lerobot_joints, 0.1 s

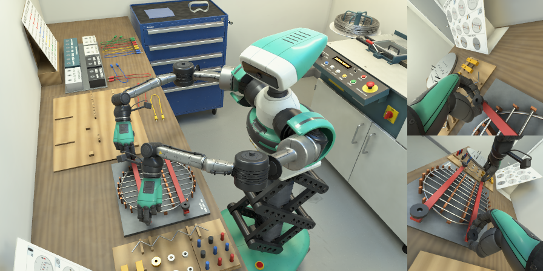R joints 97 41 -86 70 117 -69 -55, 600 -149 61, 0 -1 -100, 18 98 -1, 20, tips 15 30 124, 25 65 125, 6 64 124, -10 42 56, -22 42 51. L joints 113 25 -110 80 73 -97 118, 607 172 64, 0 0 -100, -42 -91 0, 21, tips 15 -29 124, 24 -65 125, 6 -64 124, -10 -42 56, -22 -41 51. Torso joints 216. Base. Camera 689 890 965, -28 -73 -63, -94 35 1
{"right_j1.pos": 97.2, "right_j2.pos": 40.6, "right_j3.pos": -85.9, "right_j4.pos": 70.4, "right_j5.pos": 116.7, "right_j6.pos": -69.3, "right_j7.pos": -54.7, "right_grip.pos": 21, "right_thumb_x.pos": 15.1, "right_thumb_y.pos": 29.6, "right_thumb_z.pos": 123.7, "right_index_x.pos": 24.7, "right_index_y.pos": 65.3, "right_index_z.pos": 124.9, "right_middle_x.pos": 5.8, "right_middle_y.pos": 64.5, "right_middle_z.pos": 124.3, "right_ring_x.pos": -10.1, "right_ring_y.pos": 42.4, "right_ring_z.pos": 56.0, "right_little_x.pos": -21.7, "right_little_y.pos": 41.8, "right_little_z.pos": 50.6, "left_j1.pos": 113.5, "left_j2.pos": 25.0, "left_j3.pos": -109.5, "left_j4.pos": 80.0, "left_j5.pos": 72.5, "left_j6.pos": -97.0, "left_j7.pos": 117.6, "left_grip.pos": 22, "left_thumb_x.pos": 15.4, "left_thumb_y.pos": -28.7, "left_thumb_z.pos": 123.9, "left_index_x.pos": 24.0, "left_index_y.pos": -65.0, "left_index_z.pos": 125.0, "left_middle_x.pos": 5.5, "left_middle_y.pos": -63.7, "left_middle_z.pos": 124.3, "left_ring_x.pos": -10.1, "left_ring_y.pos": -42.0, "left_ring_z.pos": 56.4, "left_little_x.pos": -21.7, "left_little_y.pos": -41.5, "left_little_z.pos": 51.4, "t1.pos": 215.8, "forward.pos": 0.0, "left.pos": 0.0, "turn_left.pos": 0.0}

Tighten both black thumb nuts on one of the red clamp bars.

{"right_j1.pos": 100.6, "right_j2.pos": 48.0, "right_j3.pos": -91.2, "right_j4.pos": 85.9, "right_j5.pos": 102.5, "right_j6.pos": -54.3, "right_j7.pos": -20.0, "right_grip.pos": 6, "right_thumb_x.pos": 17.1, "right_thumb_y.pos": 50.5, "right_thumb_z.pos": 116.7, "right_index_x.pos": 21.6, "right_index_y.pos": 54.3, "right_index_z.pos": 121.9, "right_middle_x.pos": 5.8, "right_middle_y.pos": 55.5, "right_middle_z.pos": 121.3, "right_ring_x.pos": -10.3, "right_ring_y.pos": 42.6, "right_ring_z.pos": 55.9, "right_little_x.pos": -21.3, "right_little_y.pos": 41.8, "right_little_z.pos": 50.5, "left_j1.pos": 116.2, "left_j2.pos": 34.0, "left_j3.pos": -111.1, "left_j4.pos": 91.8, "left_j5.pos": 67.1, "left_j6.pos": -83.1, "left_j7.pos": 100.1, "left_grip.pos": 6, "left_thumb_x.pos": 17.4, "left_thumb_y.pos": -52.2, "left_thumb_z.pos": 115.8, "left_index_x.pos": 22.3, "left_index_y.pos": -53.9, "left_index_z.pos": 120.9, "left_middle_x.pos": 5.2, "left_middle_y.pos": -55.1, "left_middle_z.pos": 120.3, "left_ring_x.pos": -10.5, "left_ring_y.pos": -42.3, "left_ring_z.pos": 56.2, "left_little_x.pos": -21.1, "left_little_y.pos": -40.8, "left_little_z.pos": 51.9, "t1.pos": 215.5, "forward.pos": -0.1, "left.pos": 0.1, "turn_left.pos": 0.0}
